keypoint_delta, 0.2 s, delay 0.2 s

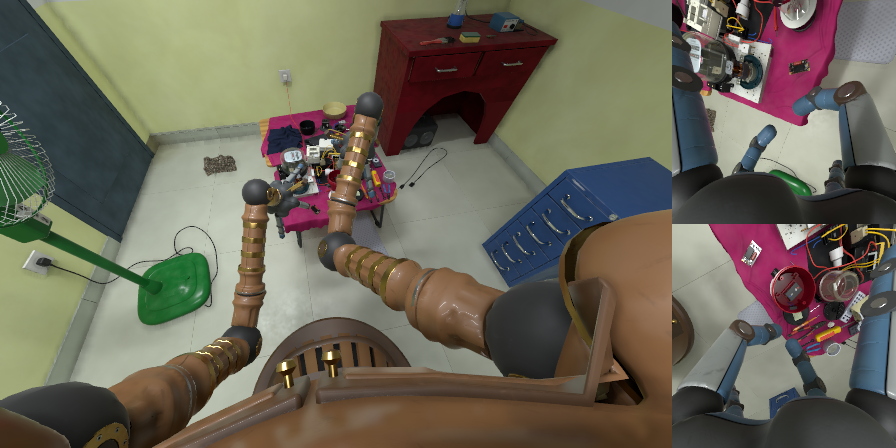R 61 621 682, -12 97 19, 85 0 52, 14, tips 0 -17 179, 140 0 163, 0 17 179, -144 0 160. L -176 708 583, 16 81 56, 95 3 -31, 40, tips 0 29 163, 144 0 160, 0 -30 163, -144 0 159. Camera 871, 0 83 56, 100 0 0

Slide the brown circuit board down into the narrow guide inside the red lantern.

R500500500504500502497500498t500501500i506500494m500500500r496500497 L550555558508517459505519476t500501500i503500497m500500500r498500498
